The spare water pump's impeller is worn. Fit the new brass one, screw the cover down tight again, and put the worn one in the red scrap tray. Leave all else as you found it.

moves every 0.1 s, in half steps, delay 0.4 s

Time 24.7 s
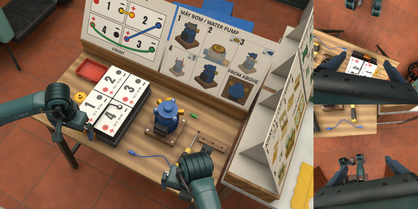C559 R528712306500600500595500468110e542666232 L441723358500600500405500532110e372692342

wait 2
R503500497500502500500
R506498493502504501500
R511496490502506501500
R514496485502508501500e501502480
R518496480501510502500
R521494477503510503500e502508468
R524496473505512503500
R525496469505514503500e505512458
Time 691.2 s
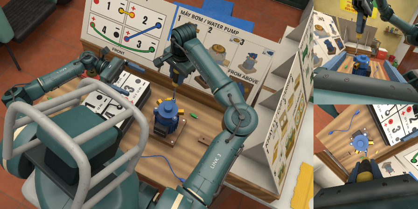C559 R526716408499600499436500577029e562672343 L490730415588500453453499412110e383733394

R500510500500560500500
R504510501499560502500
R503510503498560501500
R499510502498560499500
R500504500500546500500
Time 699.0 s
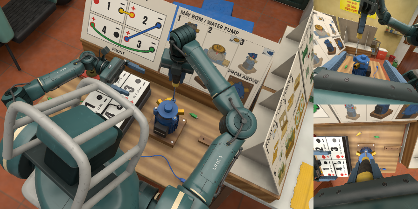C559 R526716408500600502595500469029e563680344 L490730415588500453453499412110e383733394

R500510500500560500500
R502508501499560502500
R500510500500560500500
R500510500500560500500
R500510500500560500500
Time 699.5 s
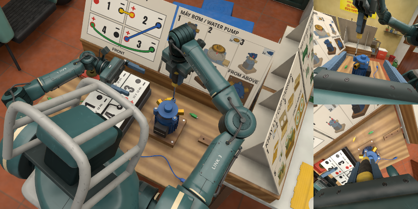C559 R526716408502600502562500421029e562679344 L490730415588500453453499412110e383733394

R502510501499558502500
R500510500500558500500
R500510500500560500500
R500510500500560500500
R502510501499560502500
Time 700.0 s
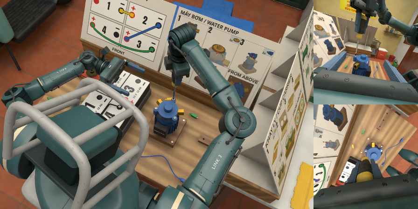C559 R526716408502600501517501402029e562679344 L490730415588500453453499412110e383733394

R501510502498560501500
R499510502498560499500
R500510500500558500500
R500510500500560500500
R500510500500560500500
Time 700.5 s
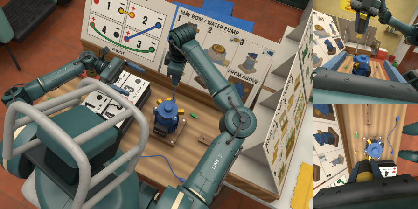C559 R526716408501600500464501407029e562678344 L490730415588500453453499412110e383733394

R500510500500560500500
R500510500500560500500
R500508500500560500500
R499510502498558499500
R500510500500558500500
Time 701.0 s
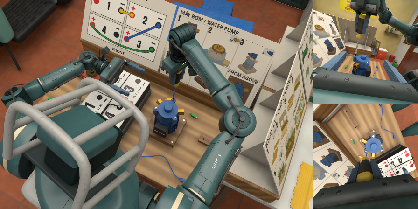C559 R526716408501600499421501439029e562678344 L490730415588500453453499412110e383733394

R500510500500560500500
R500510500500560500500
R499510502498560499500
R500510500500560500500
R500510500500560500500
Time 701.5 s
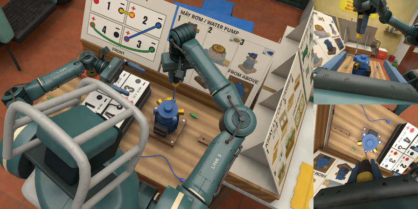C559 R526716408501600499401501488029e562677344 L490730415588500453453499412110e383733394

R500510500500560500500
R499510502498560499500
R500510500500560500500
R500510500500558500500
R502510501499558502500
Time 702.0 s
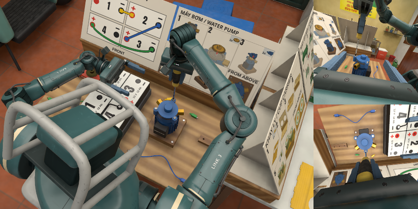C559 R526716408500600499409500542029e562676344 L490730415588500453453499412110e383733394

R501510502498560501500
R499510502498560499500
R500510500500558500500
R500510500500560500500
R500510500500560500500
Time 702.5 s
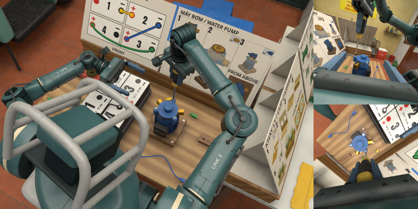C559 R526716408499600500443500582029e562675343 L490730415588500453453499412110e383733394

R500510500500560500500
R500510500500560500500
R502510501499560502500
R501504502498544501500
R499498502498518499500
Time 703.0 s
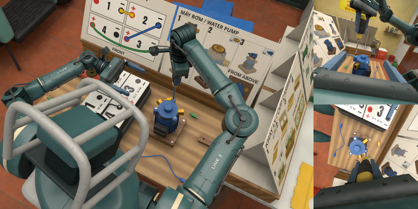C559 R526716408499600501499499600029e562674343 L490730415588500453453499412110e383733394

R501498498500498500500
R500498500500492500500
R500498500500494500500
R500496500
R500494500500498500500
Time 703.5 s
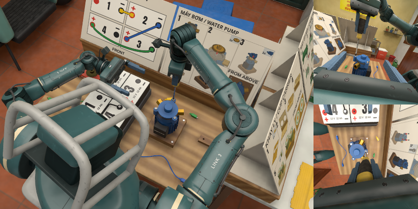C559 R526716408499600500529500596029e562673343 L490730415588500453453499412110e383733394

R502494501
R500496500
hold
hold
hold
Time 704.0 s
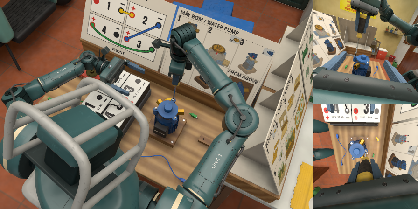C559 R526715408499600500525500597029e562673343 L490730415588500453453499412110e383733394

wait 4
R500500500500480500500
R500498500500444500500
R500498500500418500500
R500500500500408500500
R502500501500408500500
R500500500500408500500
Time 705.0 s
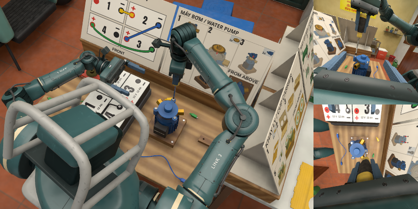C559 R526715408499600500519500598029e562673343 L490730415588500453453499412110e383733394

R499500498501408498500
R499500498501408498500
R500500500500406500500
R500500500500406500500
R500500500500408500500
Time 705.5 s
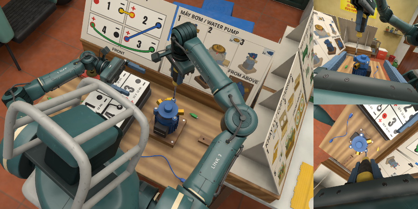C559 R526715408499600499436500577029e562675344 L490730415588500453453499412110e383733394

R502498501500408500500
R499500502498408499500
R500500500500408500500
R500500500500406500500
R502500501500408500500e501494498
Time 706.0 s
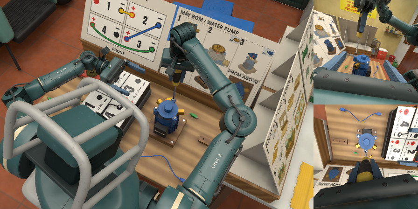C559 R526715408500600499401500510029e562676344 L490730415588500453453499412110e383733394

R500500500500408500500e499484496
R500498500500408500500
R502498501500408500500
R500500500500408500500
R500500500500408500500
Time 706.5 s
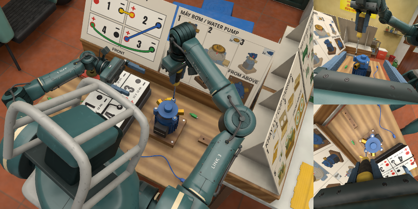C559 R526715408502600499433501426029e561676344 L490730415588500453453499412110e383733394

R500500500500408500500
R500500500500406500500
R498500501499408498500
R499500498501408498500
R500500500500408500500
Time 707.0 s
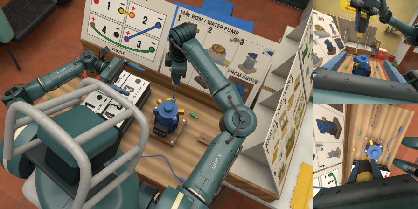C559 R526715408501600501512501401029e562677344 L490730415588500453453499412110e383733395

R500498500500406500500
R499498502498408499500
R500500500500428500500
R500500500500464500500
hold
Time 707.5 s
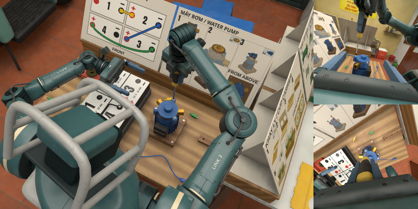C559 R526715408501600502578500437029e562678344 L490730415588500453453499412110e383733394

hold
R500500500
hold
hold
hold
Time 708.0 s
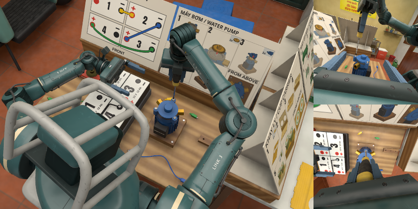C559 R526715408500600502598500482029e562679344 L490730415588500453453499412110e383733394

R500504500
R500506500
R500506500
R500504500
R500506500
R500506500
R500508500
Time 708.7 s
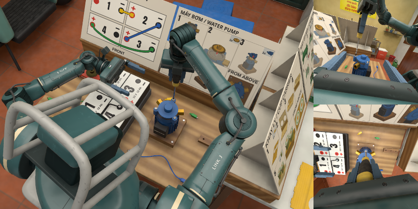C559 R526716408500600502598500482029e562679344 L490730415588500453453499412110e383733394

hold
R500506500
hold
hold
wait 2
R500508500
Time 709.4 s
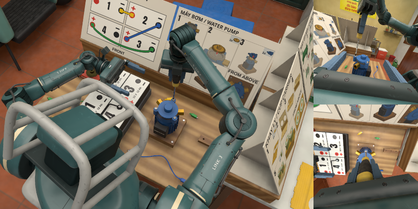C559 R526716408500600502598500482029e563680344 L490730415588500453453499412110e383733394

R500510500
R500508500500512500500
R500508500500536500500
R500510500500552500500
R502510501499558502500
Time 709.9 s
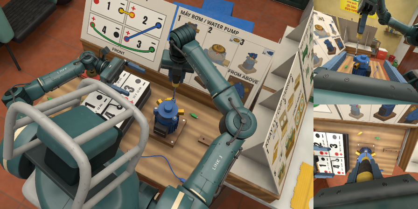C559 R526716408501600502598500482029e563680344 L490730415588500453453499412110e383733394

R502510501499560502500
R499510502498560499500
R499510502498560499500
R500510500500560500500
R502510501499560502500
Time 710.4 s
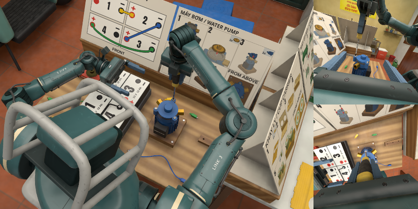C559 R526716408501600502585501447029e563679344 L490730415588500453453499412110e383733394

R502510501499560502500
R498508499500560500500
R500510500500560500500
R498510499500560500500
R498508499500560500500
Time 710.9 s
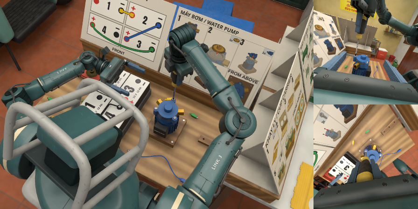C559 R526716408501600501545501411029e562679344 L490730415588500453453499412110e383733394

R498510499500558500500
R502510501499558502500
R502510501499560502500
R502508501499560502500
R499510502498560499500
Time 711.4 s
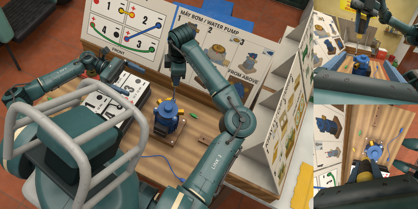C559 R526716408503600501492501400029e562678344 L490730415588500453453499412110e383733394

R499510502498560499500
R500508500500560500500
R500510500500560500500
R500510500500560500500
R500510500500558500500
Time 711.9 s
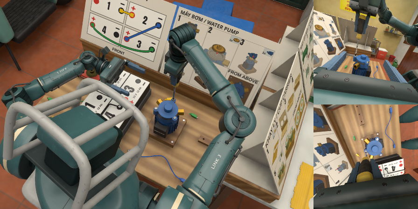C559 R526716408502600499442501419029e562677344 L490730415588500453453499412110e383733394

R500510500500558500500
R500510500500560500500
R500510500500560500500
R500508500500560500500
R500510500500560500500
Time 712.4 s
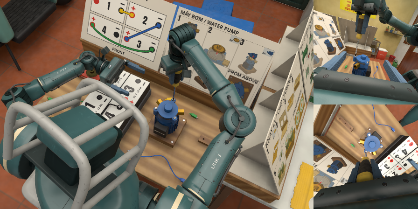C559 R526716408501600499408501461029e561677344 L490730415588500453453499412110e383733394

R500510500500560500500
R500510500500560500500
R501508504498558501500
R501510504498560501500
R500510500500560500500
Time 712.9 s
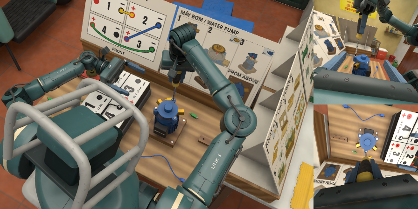C559 R526716408501600499401501514029e562676344 L490730415588500453453499412110e383733394

R499510498502560499500
R500510500500560500500
R502510501499560502500
R500510500500560500500
R500510500500560500500
